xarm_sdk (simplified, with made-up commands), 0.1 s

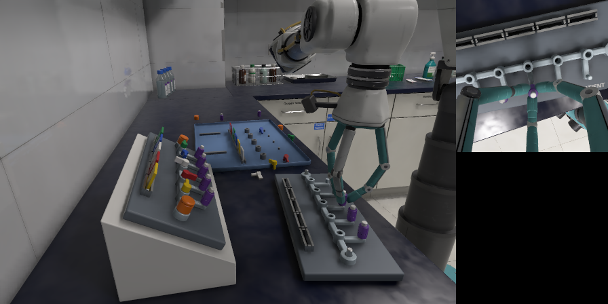R 516 -7 49, 0 -4 -100, -98 -20 1, 8, tips 0 -9 198, 10 6 198, -9 5 198. Base. Camera 947 233 326, -53 -75 -38, -81 58 -2
arm.set_servo_cartesian([515.8, -7.2, 48.6, 179.7, -2.2, -78.6])
arm.set_gripper_position(37)
arm.move_thumb(0.0, -9.0, 197.8)
arm.move_index(10.0, 5.6, 198.4)
arm.move_middle(-8.5, 5.4, 197.9)
base.move(0.0, 0.0, 0.0)

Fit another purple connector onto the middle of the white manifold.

arm.set_servo_cartesian([515.8, -8.6, 45.6, 179.6, -2.2, -118.6])
arm.set_gripper_position(90)
arm.move_thumb(0.0, 7.9, 191.7)
arm.move_index(-18.8, -6.4, 185.4)
arm.move_middle(17.2, -7.9, 185.9)
base.move(0.0, 0.1, 0.0)
